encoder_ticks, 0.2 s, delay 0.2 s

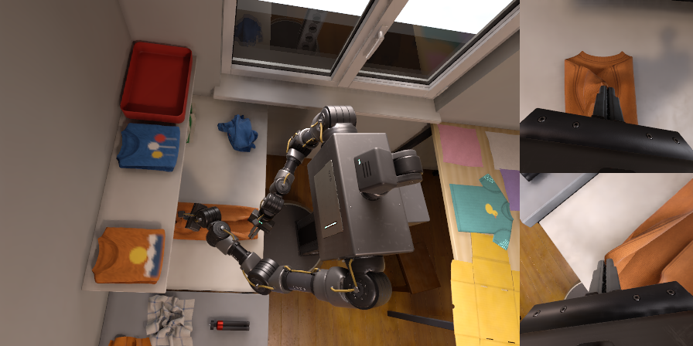R joints -2 17 -59 107 -2 -51 12, 312 28 49, 39 52 -76, 80 -60 0, 3. L joints 36 -4 -54 63 -19 -60 53, 602 -64 84, 48 -19 -85, -36 -93 0, 2. Torso joints 854. Base. Camera 489 202 1434, -16 -32 -93, -99 8 14
2029,2247,1379,3269,2030,1466,2181,3,2460,2004,1431,2765,1833,1368,2655,2,854,0,0,2048

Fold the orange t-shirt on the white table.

2018,2266,1380,3239,2037,1548,2174,0,2470,1966,1370,2643,1896,1475,2626,0,854,0,0,2048
